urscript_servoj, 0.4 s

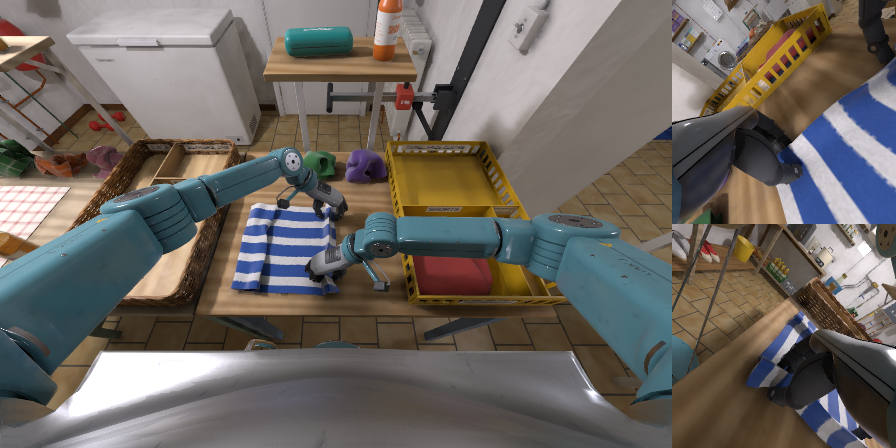R joints 60 27 -94 106 60 -42 -12, 325 23 16, 1 3 -100, -1 100 3, 26, tips 15 27 124, 21 68 126, 4 68 125. L joints 66 13 -80 55 97 -55 -63, 518 20 16, 0 1 -100, 2 100 1, 29, tips 16 -24 125, 21 -68 126, 4 -68 126. Torso joints 338. Base. Head 0 57. Camera 126 0 581, 54 0 -84, 0 -100 0
servoj([1.0446, 0.4762, -1.6327, 1.8457, 1.0541, -0.7380, -0.2041]) # right
rq_move(185) # right
set_thumb([0.015, 0.027, 0.124]) # right
set_index([0.021, 0.068, 0.126]) # right
set_middle([0.004, 0.068, 0.125]) # right
servoj([1.1522, 0.2282, -1.3908, 0.9518, 1.6964, -0.9576, -1.1037]) # left
rq_move(179) # left
set_thumb([0.016, -0.024, 0.125]) # left
set_index([0.021, -0.068, 0.126]) # left
set_middle([0.004, -0.068, 0.126]) # left
set_torso([0.338])
set_base([0.000, 0.000, 0.0000])
set_head([0.0008, 1.0002])

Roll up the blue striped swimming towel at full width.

servoj([1.0416, 0.4621, -1.6332, 1.8288, 1.0629, -0.7369, -0.2086]) # right
rq_move(255) # right
set_thumb([0.018, 0.055, 0.114]) # right
set_index([0.020, 0.047, 0.119]) # right
set_middle([0.005, 0.057, 0.122]) # right
servoj([1.1647, 0.2423, -1.4243, 0.9598, 1.7216, -0.9449, -1.1067]) # left
rq_move(255) # left
set_thumb([0.017, -0.052, 0.116]) # left
set_index([0.020, -0.048, 0.120]) # left
set_middle([0.004, -0.056, 0.122]) # left
set_base([0.000, 0.000, -0.0001])
